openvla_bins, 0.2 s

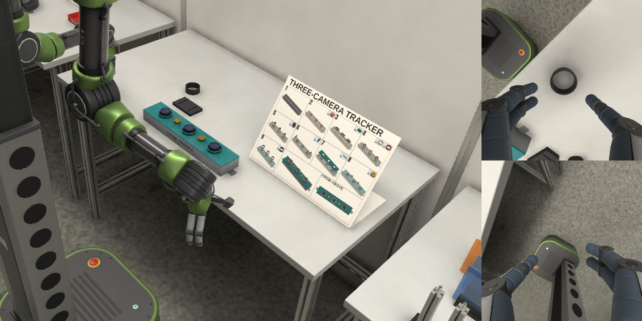R -108 175 1386, -8 77 63, -15 62 -77, 73, tips 0 -46 145, 12 44 147, -12 45 146. L -476 -302 1959, -7 77 63, 3 -63 78, 73, tips 0 46 145, 12 -44 147, -12 -44 146. Base. Camera 1123, 8 -77 -63

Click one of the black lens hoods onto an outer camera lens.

128 128 128 128 128 128 147 128 128 128 128 128 128 128 128 128 127 128 129 127 127 126 147 128 128 128 128 128 128 128 128 128 128 128 128
